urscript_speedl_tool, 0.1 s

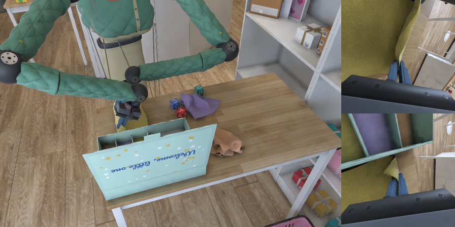R -285 918 901, -52 84 -15, -81 -54 -23, 5. L -318 917 1039, -52 84 -14, -81 -54 -23, 7. Base. Camera 962, -3 68 73, 100 4 0

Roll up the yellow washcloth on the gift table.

speedl(in_tool([-0.001, 0.026, 0.028, -0.47, -0.02, -0.01]), a=5) # right
rq_move(255) # right
speedl(in_tool([-0.001, 0.031, 0.032, -0.51, -0.01, -0.01]), a=5) # left
rq_move(246) # left
set_base([0.000, 0.000, 0.00])
